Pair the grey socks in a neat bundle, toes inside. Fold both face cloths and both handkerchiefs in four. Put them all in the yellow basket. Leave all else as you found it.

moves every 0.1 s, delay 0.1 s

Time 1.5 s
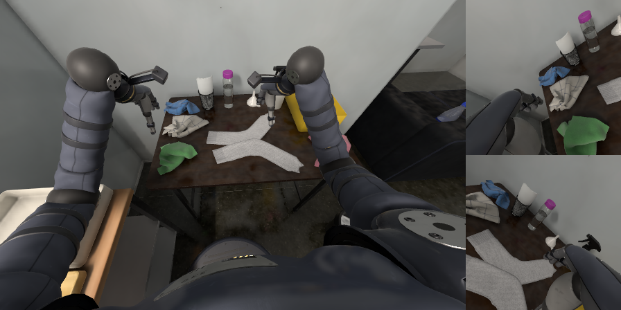C554 R529586361500600500479500598096t515488623i521606624m504606625r487607622l472604602e579599311 L438582348500600500521500402096t515512623i521394624m504394625r487393622l472396602e405591284 E488554

hold
E491499
E468495
E436490
E403486
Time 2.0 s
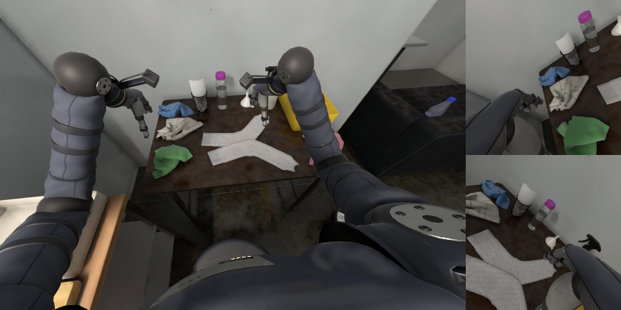C553 R514586363500600500467500594096t515488623i521606624m504606625r487607622l472604602e569599319 L425582340500600500533500405096t515512623i521394624m504394625r487393622l472396602e400591272 E481553

E379482
E366480
E368480
E384483
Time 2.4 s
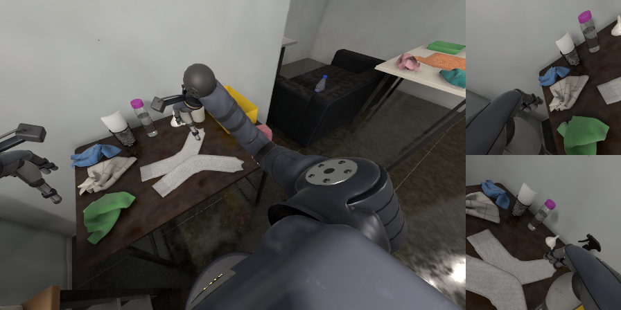C549 R453588353500600500427500569096t515488623i521606624m504606625r487607622l472604602e522600340 L384583292500600500573500431096t515512623i521394624m504394625r487393622l472396602e393593220 E453549

E412487
E447492
hold
hold
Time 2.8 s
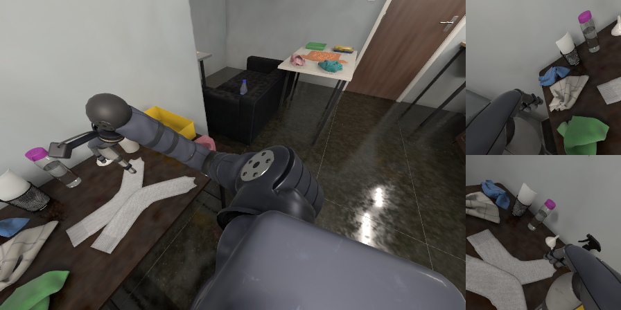C546 R412589327500600500407500538096t515488623i521606624m504606625r487607622l472604602e481601339 L370584244500600500593500462096t515512623i521394624m504394625r487393622l472396602e404594181 E432546

hold
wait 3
E502500
E516503
E542507
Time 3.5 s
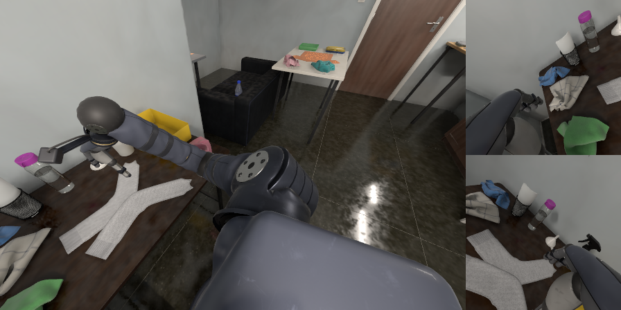C546 R411589326500600500407500537096t515488623i521606624m504606625r487607622l472604602e480601339 L370584243500600500593500463096t515512623i521394624m504394625r487393622l472396602e405594180 E432546

E574513
E605518
E629522
E643524
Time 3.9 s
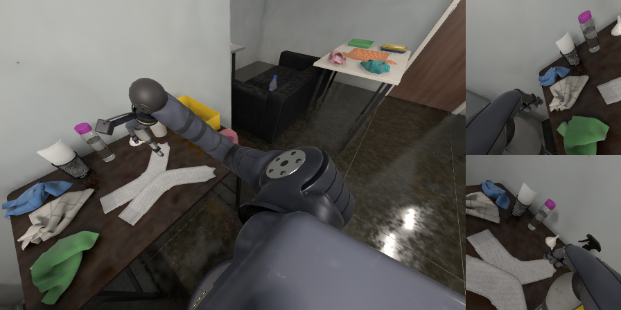C548 R439588347500600500420500560096t515488623i521606624m504606625r487607622l472604602e509600341 L378583277500600500580500440096t515512623i521394624m504394625r487393622l472396602e395593207 E447548

E645524
E636522
E615519
E585514
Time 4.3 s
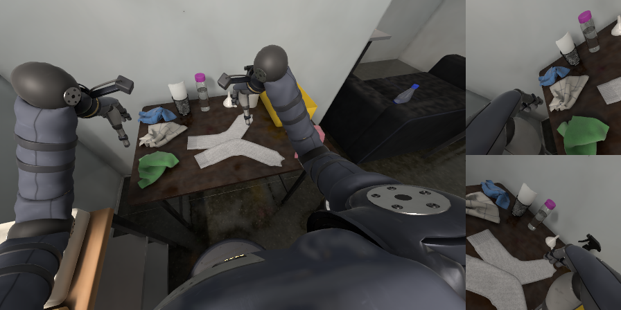C555 R527586361500600500477500597096t515488623i521606624m504606625r487607622l472604602e577598313 L436581347500600500523500403096t515512623i521394624m504394625r487393622l472396602e404591283 E486555

E551509
hold
hold
hold
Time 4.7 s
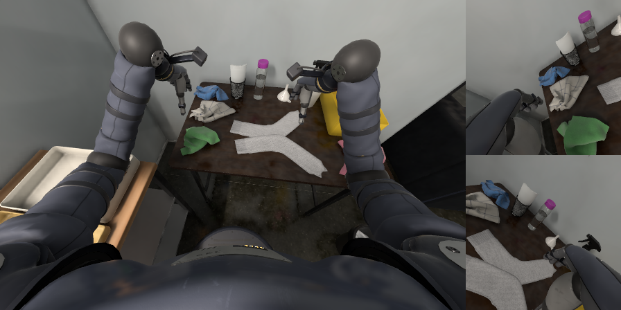C557 R556585353500600500500500600096t515488623i521606624m504606625r487607622l472604602e594598294 L464581360500600500500500400096t515512623i521394624m504394625r487393622l472396602e418590304 E500557

hold
hold
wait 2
B500500496
B500500488
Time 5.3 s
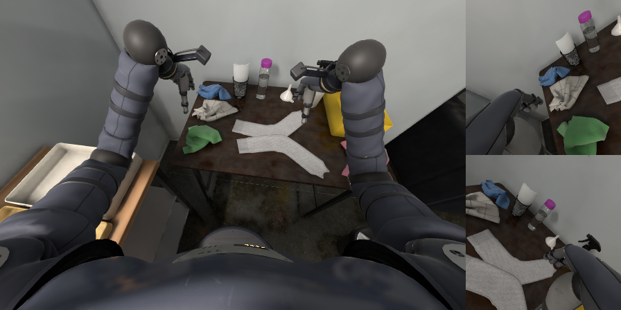C557 R556585352500600500500500600096t515488623i521606624m504606625r487607622l472604602e594598293 L464581360500600500500500400096t515512623i521394624m504394625r487393622l472396602e418590305 E500557

B500500479
B500500472
R501500499 L501500500 B500500464
R501500499 L501500500 B500500457
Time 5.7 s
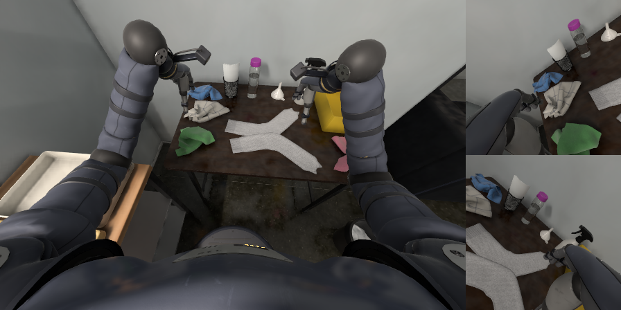C557 R556585352500600500500500600096t515488623i521606624m504606625r487607622l472604602e594598293 L464581360500600500500500400096t515512623i521394624m504394625r487393622l472396602e418590305 E500557

B500500450
R501500500 B500500444
L501499500 B500500438
B500500434
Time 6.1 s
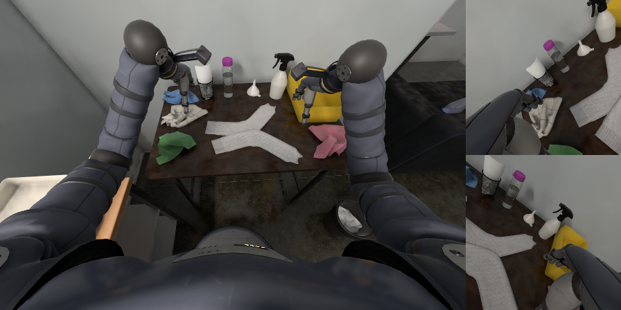C557 R557585352500600500500500600096t515488623i521606624m504606625r487607622l472604602e594598293 L465581360500600500500500400096t515512623i521394624m504394625r487393622l472396602e419590305 E500557

L501500500 B500500429
R501500499 B500500425
B500500422
B500500421
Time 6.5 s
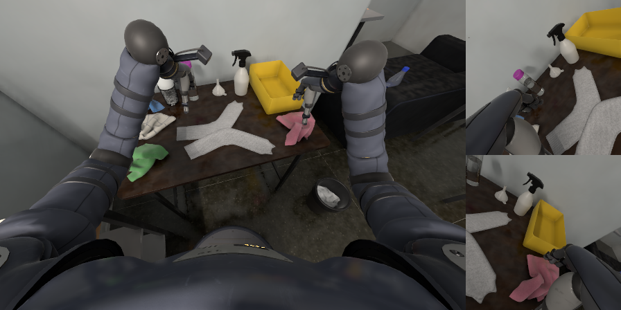C557 R557585352500600500500500600096t515488623i521606624m504606625r487607622l472604602e594598293 L465581360500600500500500400096t515512623i521394624m504394625r487393622l472396602e419590305 E500557

B500500420
B500500419
B500500419
B500500421
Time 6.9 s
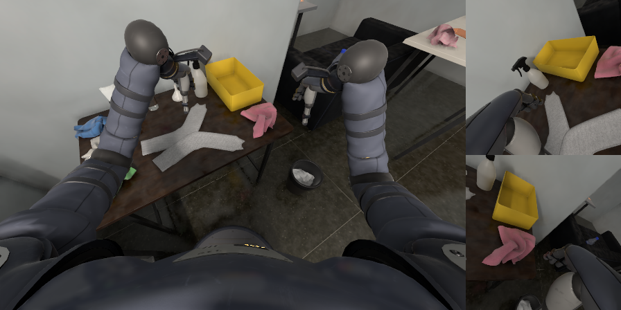C557 R557585352500600500500500600096t515488623i521606624m504606625r487607622l472604602e592598295 L465581360500600500500500400096t515512623i521394624m504394625r487393622l472396602e416590302 E500557

B500500423
B500500426
B500500430
B500500435
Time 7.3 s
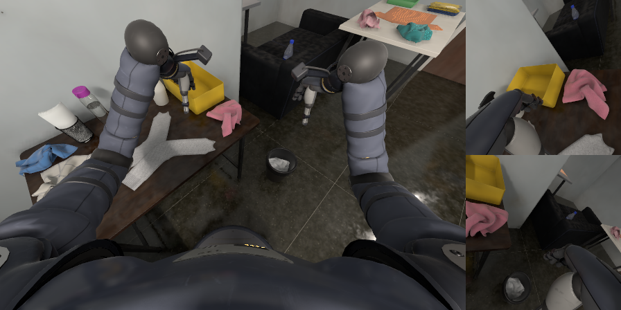C557 R557585352500600500500500600096t515488623i521606624m504606625r487607622l472604602e594598293 L465581360500600500500500400096t515512623i521394624m504394625r487393622l472396602e419590305 E500557

B500500440
R499499500 B500500446
B500500452
L499500499 B500500459
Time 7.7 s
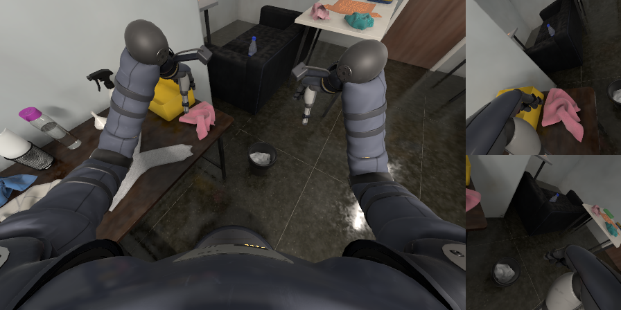C557 R557585352500600500500500600096t515488623i521606624m504606625r487607622l472604602e594598293 L465581360500600500500500400096t515512623i521394624m504394625r487393622l472396602e419590305 E500557

R499500500 B500500466
B500500474
L499500500 B500500482
R499500501 L498500500 B500500491
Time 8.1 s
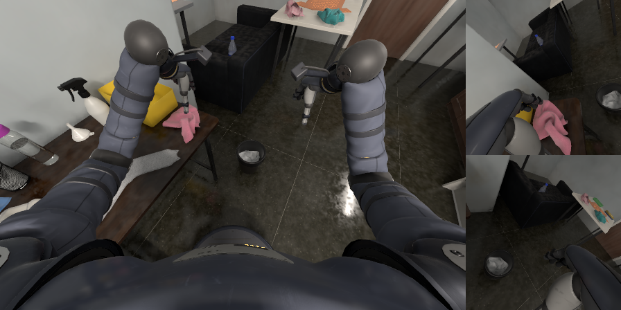C557 R556585352500600500500500600096t515488623i521606624m504606625r487607622l472604602e594598293 L465581360500600500500500400096t515512623i521394624m504394625r487393622l472396602e418590304 E500557

B503500497
B513500500
B527500501
R500502503 B540500501
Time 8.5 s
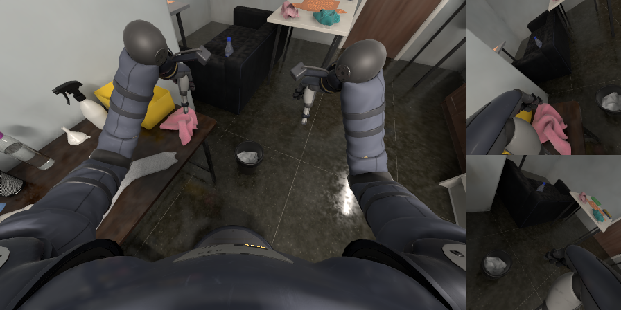C557 R556585353500600501500499600096t515488623i521606624m504606625r487607622l472604602e594598294 L464580361500600501500501400096t515512623i521394624m504394625r487393622l472396602e418590306 E500557

B550500501
B556500500
B557500500
B554500500
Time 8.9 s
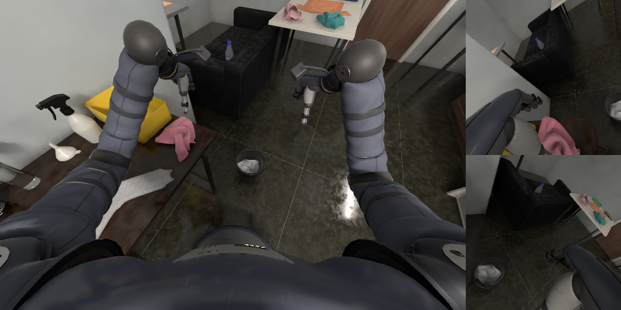C557 R556585352500600500500500600096t515488623i521606624m504606625r487607622l472604602e594598290 L464581360500600500500500400096t515512623i521394624m504394625r487393622l472396602e418590301 E500557

B547500500
B536500500
B522500501
hold
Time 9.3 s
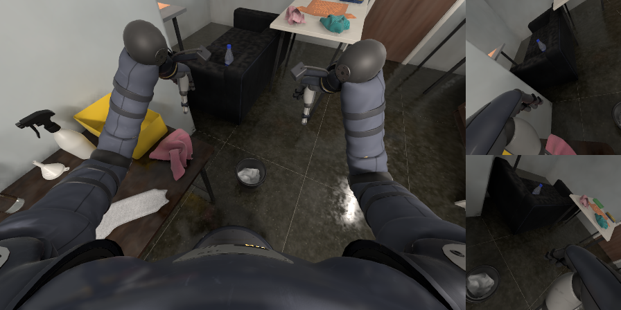C557 R556585352500600499500501600096t515488623i521606624m504606625r487607622l472604602e594598292 L464581360500600499500499400096t515512623i521394624m504394625r487393622l472396602e418590304 E500557

B500500506
B499500514
B500500524
R499501502 B500500533
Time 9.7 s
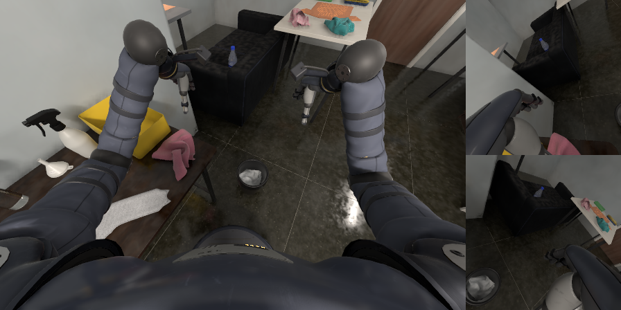C557 R556585353500600500500500600096t515488623i521606624m504606625r487607622l472604602e594598293 L464580360500600500500500400096t515512623i521394624m504394625r487393622l472396602e419590306 E500557

R498500501 L498500500 B500500542
B500500549
B500500555
B500500561
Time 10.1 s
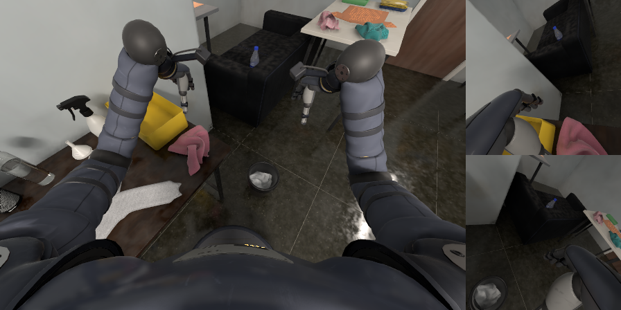C557 R556585353500600500500500600096t515488623i521606624m504606625r487607622l472604602e594598293 L464581360500600500500500400096t515512623i521394624m504394625r487393622l472396602e418590305 E500557

B500500567
L499500499 B500500572
R499499500 B500500575
B500500578
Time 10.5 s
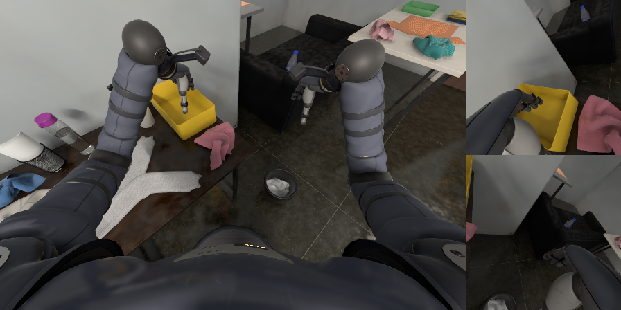C557 R556585353500600500500500600096t515488623i521606624m504606625r487607622l472604602e596598290 L464581360500600500500500400096t515512623i521394624m504394625r487393622l472396602e421590307 E500557

B500500579
B500500580
B500500579
B500500578
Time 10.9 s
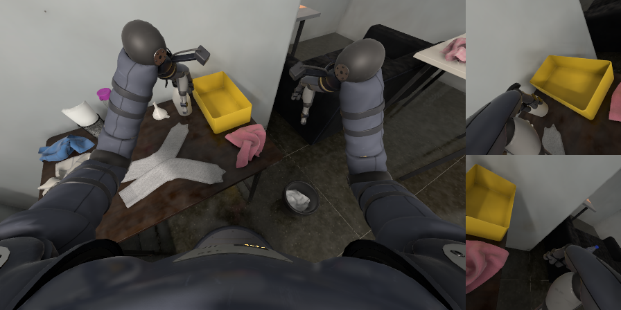C557 R556585353500600500500500600096t515488623i521606624m504606625r487607622l472604602e594598293 L464581360500600500500500400096t515512623i521394624m504394625r487393622l472396602e418590304 E500557

B500500575
L500500500 B500500572
B500500567
B500500561
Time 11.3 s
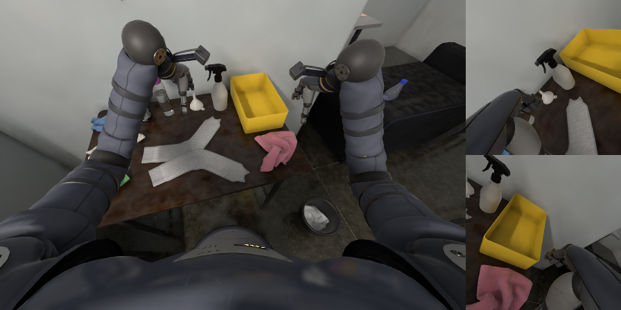C557 R556585353500600500500500600096t515488623i521606624m504606625r487607622l472604602e596598291 L464581360500600500500500400096t515512623i521394624m504394625r487393622l472396602e420590307 E500557

B500500554
R501500499 B500500548
L501499500 B500500540
B500500532
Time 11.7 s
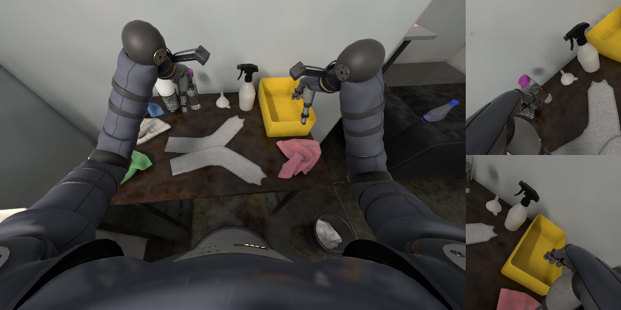C557 R556585353500600500500500600096t515488623i521606624m504606625r487607622l472604602e594598293 L464581360500600500500500400096t515512623i521394624m504394625r487393622l472396602e418590305 E500557

L501500500 B500500523
R501500500 L502500500 B500500515
R502500499
hold
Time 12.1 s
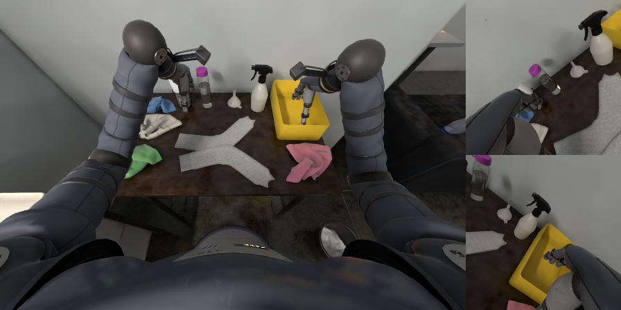C557 R556585353500600500500500600096t515488623i521606624m504606625r487607622l472604602e594598293 L464581360500600500500500400096t515512623i521394624m504394625r487393622l472396602e419590305 E500557

hold
hold
hold
R495503493500501500500r500498500l500499501e505499497 L498504494r500502500l500501501
R490507485t500507502i500497501m500498500r500494500l500496502e511498494 L495509487500499500500t500493502i500503501m500502500r500506500l500504502e488505491
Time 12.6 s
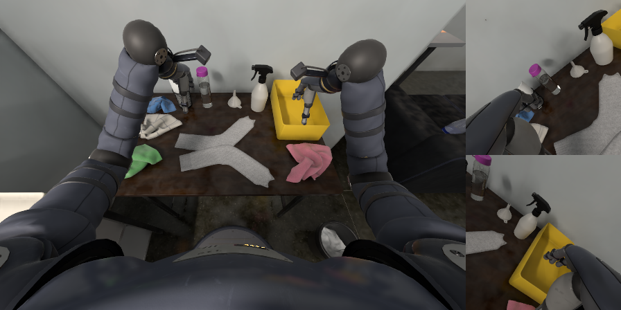C557 R556585352500600500501500600096t515488623i521606624m504606625r487607622l472604602e595598292 L464581360500600500500500400096t515512623i521394624m504394625r487393622l472396602e418591304 E500557

R484510477500502500500t500503501m500497500r500497500l500498501e514497492 L492514481500498500500t500497501m500503500r500503500l500502501e482508487
R480514472500503500500t500508501i500492501m500491500r500495500l500495502e515496492 L491518477500498500500t500492501i500508501m500509500r500505500l500505503e477508483
R479518470500504500500i500494500m500495500r500495500l500495502e514496493 L490522475500498500500t500495500i500506500m500505500r500505500l500505503e470504479
R479520469500504500500t500508500i500492500m500492500r500491500l500495503e512495494 L490524474500498500500t500492500i500508500m500508500r500509500l500506503e466500477
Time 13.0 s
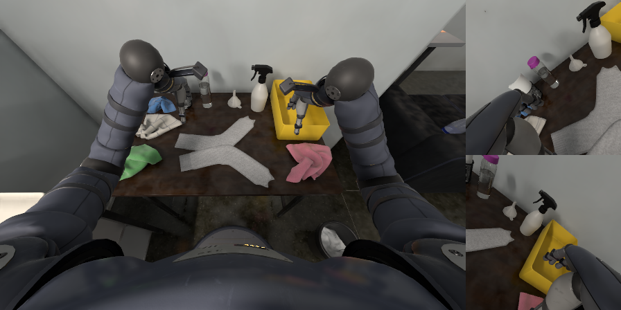C557 R550590343500600500504500600094t515493624i521601626m504602625r488602622l472601604e600596290 L461587353500600500502500400094t515507625i521399626m504398625r488398622l472399604e411593299 E500557

R480522470499504500500t500503500r500495500l500494503e509496495 L491526475500497500500t500496500r500505500l500503501e466498477
R481524472499504501500t500507500i500492500m500492500r500492500l501492503e507497497 L492528477t500493500i500508500m500509500r500508500l500505502e468495476
R482526474499504501500t500504500i500495500r500495500l501493503e504498498 L493529479499498500500t500496500i500505500m500506500r500505500l500505502e475501475
R483527476500504500500t500507500i500492500m500492500r500492500l500492501e502499499 L493530480499497499500t500493500i500508500m500508500r500508500l500506501e483508474
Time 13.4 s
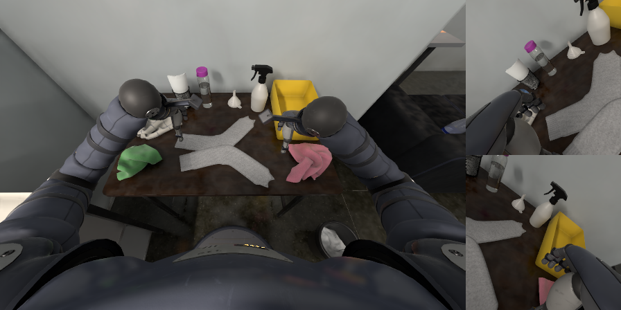C557 R541600330500600500510500599078t515500625i521592625m504594625r488593622l472592608e604595288 L457598342500600501505501400077t515499625i521408625m504406625r488406622l472408608e396593289 E500557

R485528477500504500500t500510500i500495500m500489500l500493501e499501500 L494531481t500490500i500505500m500506500
R486529478499504500500t500511500i500492500m500492500r500492500e497503500 L495531483500498500500t500489500i500508500m500508500r500508500l500507500
R487530480499504500500t500510500i500495500m500495500r500495500l500496500e495507498 L496532485500497501500t500490500i500505500m500510500r500505500l500504500
R488531482500504500500t500509500i500492500m500495500r500492500e493512494 L497534486t500495500i500508500r500508500l500505500
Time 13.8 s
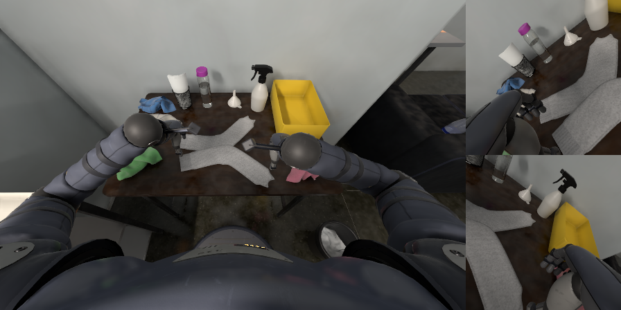C557 R533614318500600500518500598055t515513625i521583625m504582625r488583622l472583610e603596287 L455614332500600500510500400055t515487625i521417625m504417625r488416622l472416609e389597274 E500557

R490533484500504500500t500503500i500495500m500495500r500495500l500497500e493515491 L498533488500498500500i500505500r500505500l500504500
R491532487500503500500t500503500i500495500m500495500r500495500l500496500 L498531490t500497500i500505500m500505500r500505500l500504500
R494526491500503500500t500503500i500495500m500495500r500495500 L498526494500498500500i500505500m500505500r500505500l500504500
R497519494t500504500i500495500m500495500r500495500l500497500 L499520496t500496500i500505500m500505500r500505500l500504500
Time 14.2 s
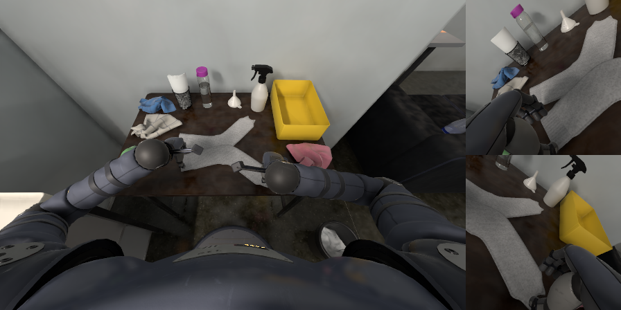C557 R529626313500600500522500597044t515518625i521577625m504577625r488577622l472579610e601601284 L453626328500600500512500401045t515483625i521423625m504424625r488422622l472421609e387600267 E500557

R498511497i500498500m500499500r500496500l500496500 L500510498t500496500i500504500r500504500l500504500
Rt501514497i500493499m500496499 L500503499t500492498i500504499m500502499
Rt500504499i500497500m500498500 Lt501485497i500508499m500504499
Rt500498500i500499500 Lt499500500i501500500m499500500
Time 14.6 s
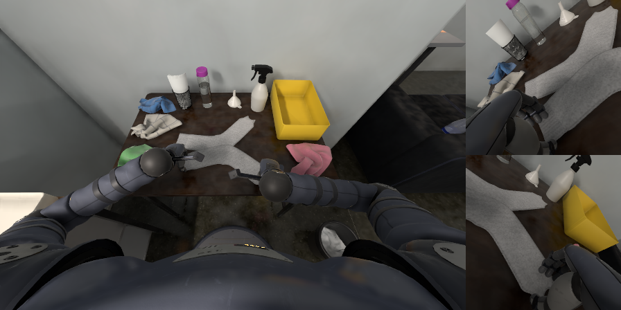C557 R528632311500600500524500597033t515524624i521572625m504573625r488572622l472574610e600604281 L453632327500600500513500401034t515478624i521429625m504429625r488428622l472426609e387601264 E500557

R501500500500501500500i500503500 Lt499504501i500498501m500499501
Ri500502500 L500500500
Re502493497 Le499493497
Re503488495 L500501500i500499500e500488495
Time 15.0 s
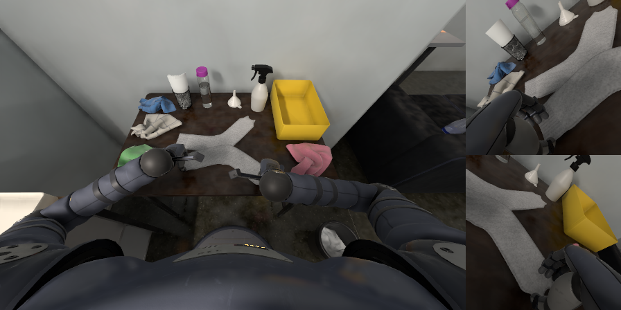C557 R528632311500600500525500597034t515522624i521571625m504571625r488572622l472574610e600603281 L453632327500600500513500401033t515477624i521429626m504429625r488428622l472426609e387600264 E500557

R500501500e504486494 Le500487494
Re503486494 Le500487494
R500500500e503485494 L500500500e501486494
Re503486494 Le501487495
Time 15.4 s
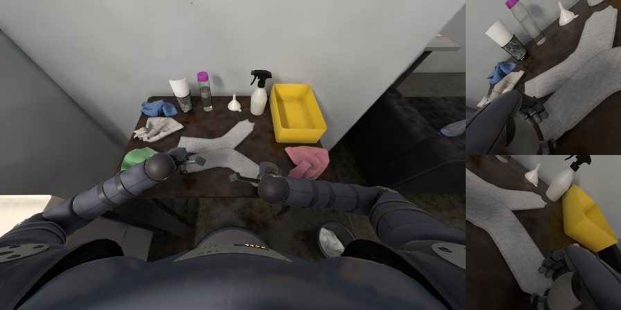C557 R528639311500600500525500597034t515522624i521571625m504571625r488572622l472574610e601605279 L453639327500600500513500401033t515477624i521429626m504429626r488428622l472426609e387602262 E500557

Re502489495 L500499500e501490496
R500499500 Le500493497
hold
hold
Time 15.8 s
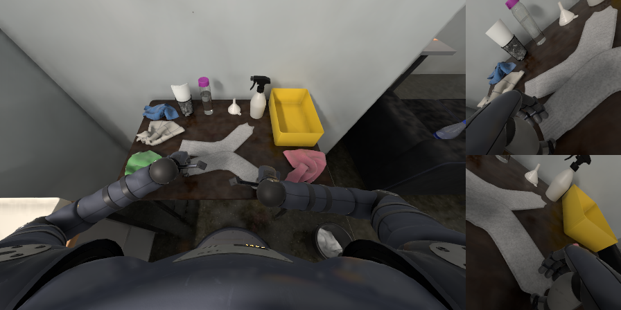C557 R528644311500600500525500597034t515522624i521571625m504571625r488572622l472574610e602605277 L453644327500600500513500401033t515477624i521428626m504429626r488428622l472426609e387603260 E500557

hold
hold
R500500500 L500500500
R500503500 L500503500
R500507500 L500505500
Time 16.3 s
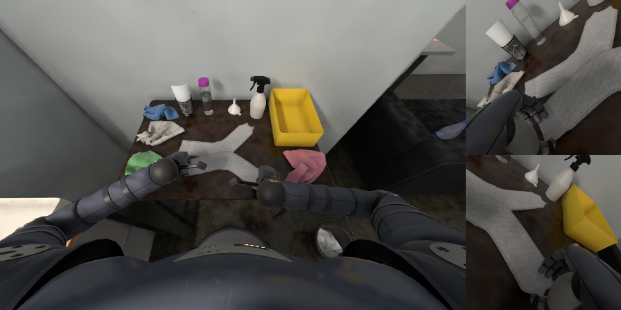C557 R528644311500600500525500597034t515522624i521571625m504571625r488572622l472574610e602605277 L453645327500600500513500401033t515477624i521428626m504429626r488428622l472426609e387603260 E500557

R500508500 L500505500
R500506500 L500505500
R500502500
hold
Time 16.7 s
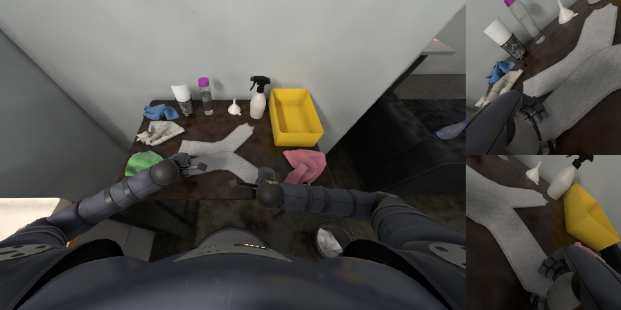C557 R528647311500600500525500597034t515522624i521571625m504571625r488572622l472574610e602606276 L453647327500600500513500401033t515477624i521428626m504429626r488428622l472426609e387604259 E500557

R500501500 L500501499
R500502500
R500503500 L500501500
R500503500 L500502500
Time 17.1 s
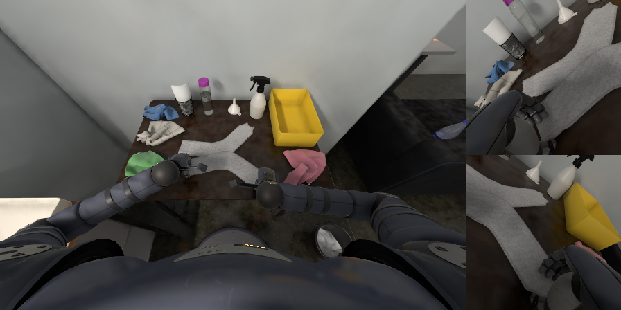C557 R528648311500600500525500597034t515522624i521571625m504571625r488572622l472574610e602606276 L453647327500600500513500401033t515477624i521428626m504429626r488428622l472426609e387604259 E500557

R500503500
R500503500 L500501500
R500503499
R500503499
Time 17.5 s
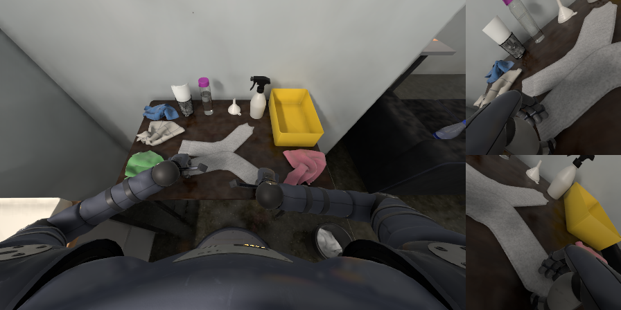C557 R528649311500600501525499597034t515522624i521571625m504571625r488572622l472574610e602606276 L453648327500600500513500401033t515477624i521428626m504429626r488428622l472426609e387604259 E500557

hold
Rm500501501
Ri501501501
L500501500
Rm500502501 L500502500
L500503501
Ri500502500
